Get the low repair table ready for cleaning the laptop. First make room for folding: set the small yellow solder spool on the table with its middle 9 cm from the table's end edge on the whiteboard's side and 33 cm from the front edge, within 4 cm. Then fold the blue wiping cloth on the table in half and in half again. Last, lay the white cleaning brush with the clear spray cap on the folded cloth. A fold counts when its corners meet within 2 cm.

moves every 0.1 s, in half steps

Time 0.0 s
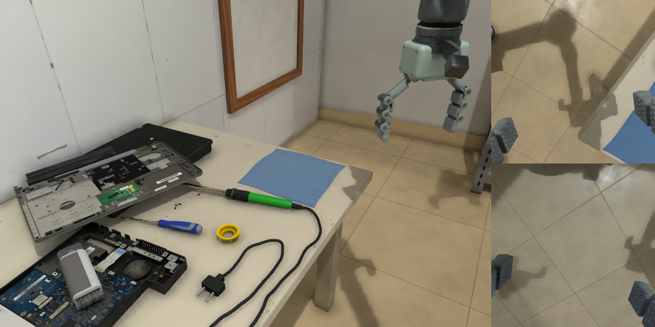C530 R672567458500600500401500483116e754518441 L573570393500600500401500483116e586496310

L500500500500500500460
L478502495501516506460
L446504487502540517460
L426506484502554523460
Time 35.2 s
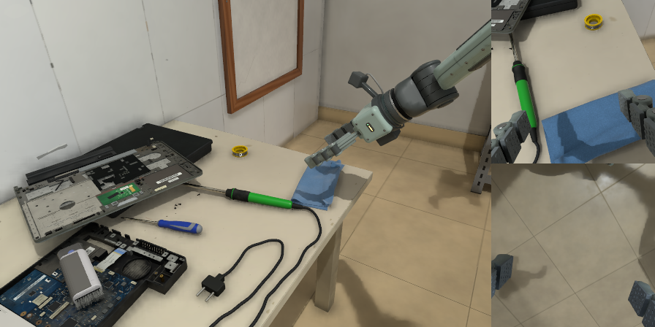C530 R672567458500600500401500483116e754518440 L535586414440569539553498585100e586488327

L486476533485494475500e546426602
L488480531488494480500e544444592
L487480528488494483500e528470567
L489482527490496484500
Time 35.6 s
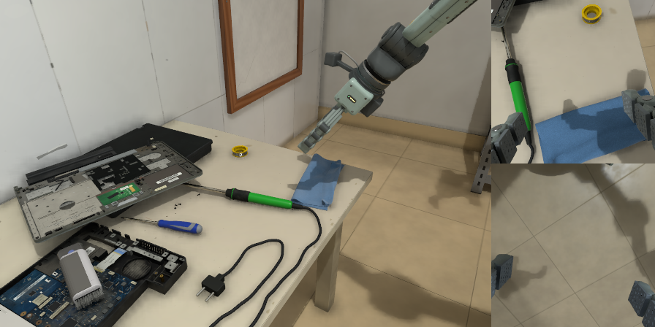C530 R672567458500600500401500483116e754518440 L532581421449581529549499587100e594476346

L490482525490496484500
L492488519490496484500
L497494510495498491500
hold
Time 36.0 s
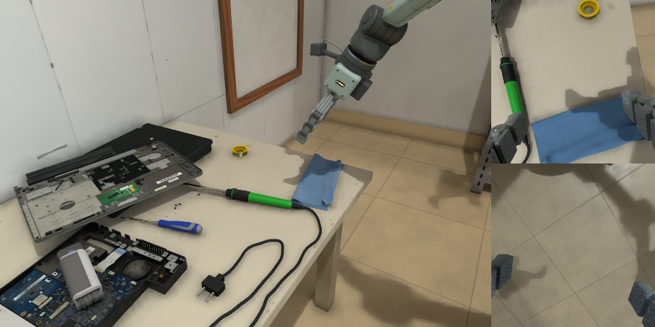C530 R672567458500600500401500483116e755518441 L531579425456587524547500588100e590481346

hold
L505510497504478488460
L511520496508458478460
L512526494509450473460
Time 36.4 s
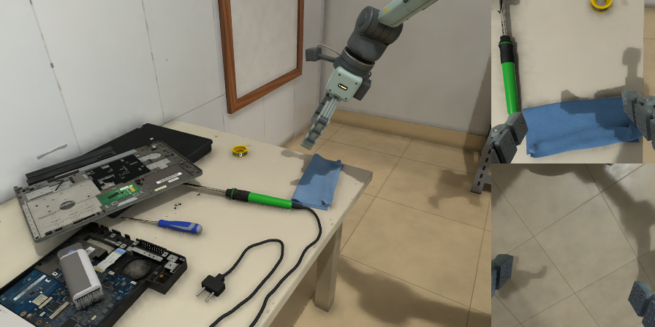C530 R672567458500600500401500483116e754518441 L532582424462590519528492596097e589482347

L514526496507450472500
L514524496510450472461e489520514
L514524496510450472500e491518511
L512522494507450475500
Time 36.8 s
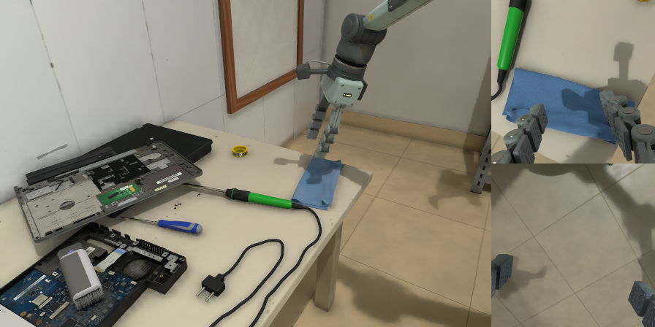C530 R672567458500600500401500483116e754518441 L535587423476596513487484598060e587487350

L513524497506450477500
L513524497504448480500
L512526494499448482500e500510528
L513524497498448483500e504508534
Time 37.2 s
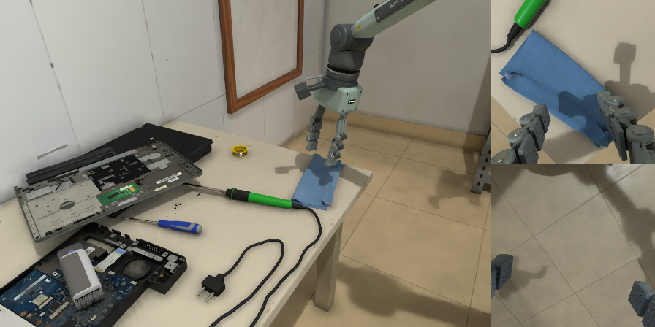C530 R672567458500600500401500483116e754518440 L538593422487599506448487584054e586491354

L513524497497446485500e503510531
L514526496496446486500e500514528
L513526497497448487500e495520519
L510526498497454487500e489528507
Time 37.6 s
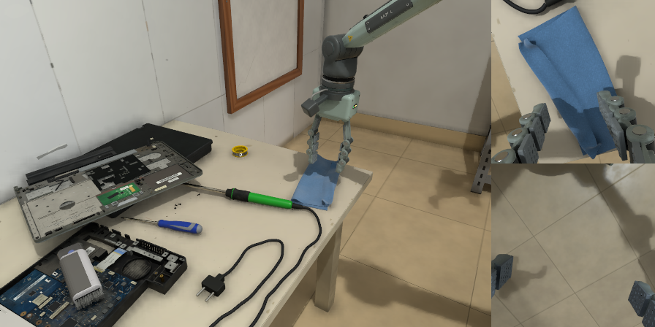C530 R672567458500600500401500483116e754518441 L541598422496600500418496557054e585494360

L509528495497460487500e484532500
L507530498499472492500e484532497
L503532500501484496500e489526501
L501536498500492497500e493522505
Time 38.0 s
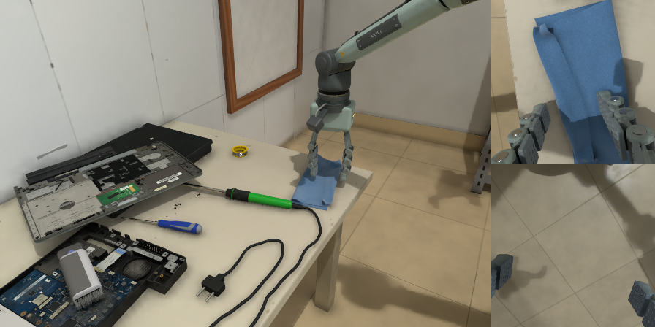C530 R672567458500600500401500483116e755518441 L542605421502600499408502540054e583501360

L501532498
L500520500
hold
hold
L500500500
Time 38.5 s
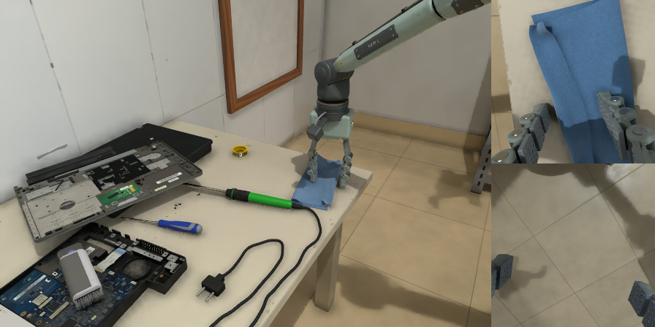C530 R672567458500600500401500483116e754518441 L542609421502600499408502540054e582503361

hold
L500502500
L500504500500500500492
L496502502
L493502502500500500484
